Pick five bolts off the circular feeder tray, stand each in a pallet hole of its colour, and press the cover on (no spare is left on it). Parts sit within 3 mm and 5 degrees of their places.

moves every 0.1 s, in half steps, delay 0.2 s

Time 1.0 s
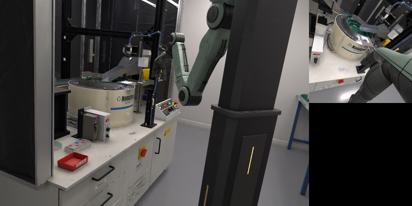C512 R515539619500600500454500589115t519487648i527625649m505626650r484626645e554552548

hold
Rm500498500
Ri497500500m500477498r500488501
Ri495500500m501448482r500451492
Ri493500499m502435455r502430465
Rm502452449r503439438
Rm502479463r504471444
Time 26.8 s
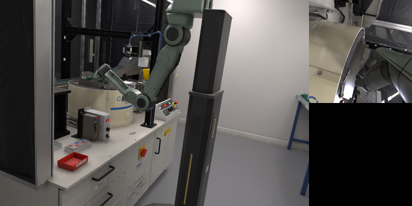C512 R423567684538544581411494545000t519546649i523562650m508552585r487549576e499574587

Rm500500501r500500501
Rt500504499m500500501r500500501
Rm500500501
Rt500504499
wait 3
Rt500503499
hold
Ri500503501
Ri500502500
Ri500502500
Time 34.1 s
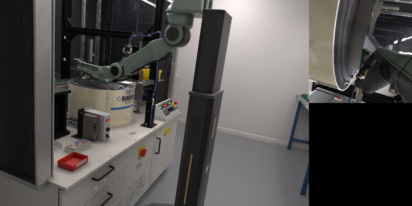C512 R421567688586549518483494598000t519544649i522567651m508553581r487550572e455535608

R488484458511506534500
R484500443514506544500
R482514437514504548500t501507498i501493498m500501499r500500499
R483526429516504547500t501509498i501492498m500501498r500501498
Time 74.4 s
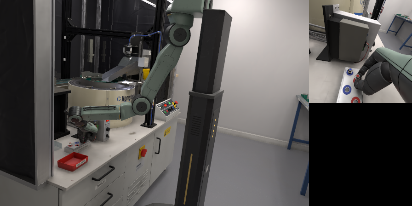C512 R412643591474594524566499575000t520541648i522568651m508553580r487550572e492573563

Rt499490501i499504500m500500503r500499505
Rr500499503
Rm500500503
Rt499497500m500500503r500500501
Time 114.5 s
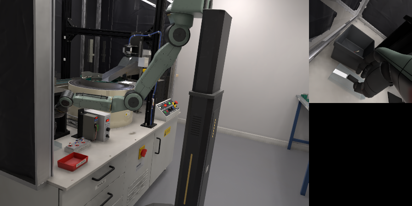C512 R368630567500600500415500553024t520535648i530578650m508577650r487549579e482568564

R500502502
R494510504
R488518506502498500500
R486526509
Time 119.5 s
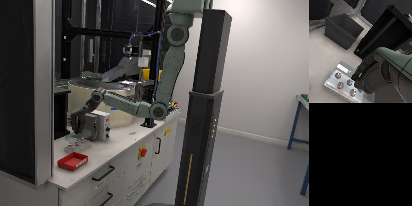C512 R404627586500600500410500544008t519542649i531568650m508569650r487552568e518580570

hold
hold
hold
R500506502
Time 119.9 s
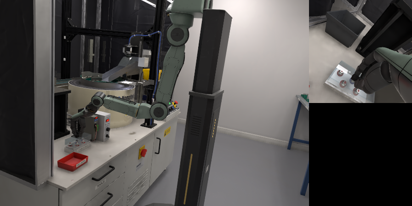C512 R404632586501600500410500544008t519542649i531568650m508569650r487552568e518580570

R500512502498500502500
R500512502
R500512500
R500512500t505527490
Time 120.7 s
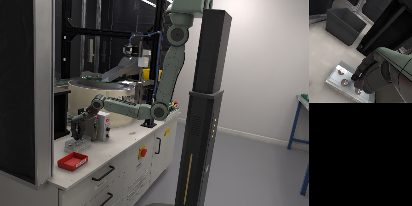C512 R404636587500600499410500544008t519542649i531568650m508569650r487552568e519580570

R500506500
R500510500
R500516500
R500520500
R500522500t504528490
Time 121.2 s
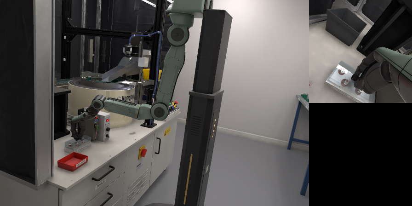C512 R404636587499600499410500544008t519542649i531568650m508569650r487552568e519580570

R498522500
hold
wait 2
R500516500
R500508500
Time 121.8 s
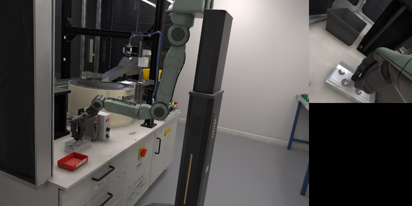C512 R404636586500600499410500544008t518541649i531568650m508569649r487552568e518580571

R500502500502500500500
R500496500
hold
R498494500
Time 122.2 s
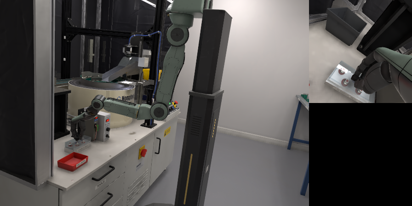C512 R404636587500600499410500544008t519541649i531568650m508569650r487552568e519580570

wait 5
R500496500t502514496i499493498m500494498
R500498500t500499500i500499500m500499500
Ri500501500m500501500
R500500500
Rt500500499i500501499m500501499
R502498500i500501500m500501500
R502488500t500496500i500505500m500505500r500500501
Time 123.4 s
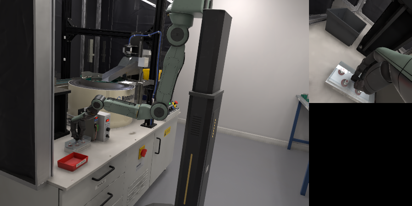C512 R404636587500600500410500544012t518539650i531569651m508570650r487552568e519580570

R502476500t501493499i500508500m500508500r500498505
R500458500t501492500i500510500m500511500r500499506
R502440500t501492500i500511500m500511500r500499506
R514426495m500507500r500499506
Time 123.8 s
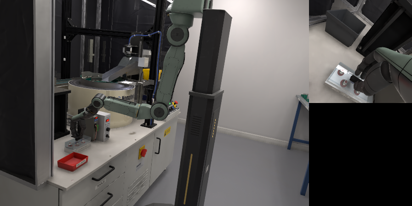C512 R404633587500600500410500544020t519535649i531574650m508575650r487551569e519580570

R528420489t500497500m500503500r500499505
R545420482r500499504
R557426478
R557444476
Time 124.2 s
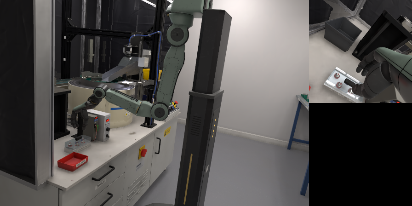C512 R407617585499600500410499544038t519528649i531584650m508585650r487549577e520580570

R549462478r500500501
R530482487
hold
hold
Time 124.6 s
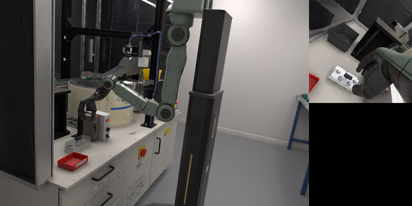C512 R419604581499600500410499544038t519528649i531585650m508585650r487549579e528581570

hold
hold
hold
hold
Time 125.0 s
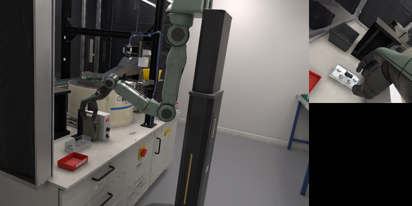C512 R420604580500600500410500544038t519528649i531585650m508585650r487549580e528581570

hold
hold
hold
hold
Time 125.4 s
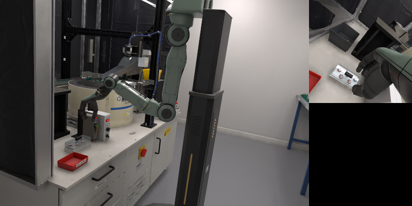C512 R420604580500600500410500544038t519528649i531585650m508585650r487549580e528581570

hold
hold
hold
hold
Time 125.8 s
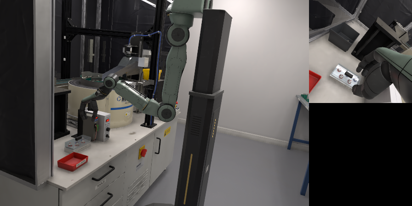C512 R420604580500600500410500544038t519528649i531585650m508585650r487549580e528581569

done
